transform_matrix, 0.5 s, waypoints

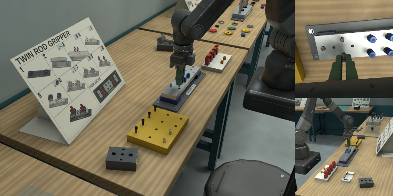R 392 251 80, 0 0 -100, 1 -100 0, 7. Base. Camera 53 1173 616, 39 -75 -53, -88 -47 1
matrix: 1.000 0.008 -0.002 0.392 0.008 -1.000 0.000 0.251 -0.002 0.000 -1.000 0.080; gripper: 0.007
base: 0.000 0.000 0.000

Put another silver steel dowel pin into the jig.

matrix: 1.000 0.008 -0.002 0.392 0.008 -1.000 0.001 0.251 -0.002 -0.001 -1.000 0.074; gripper: 0.000
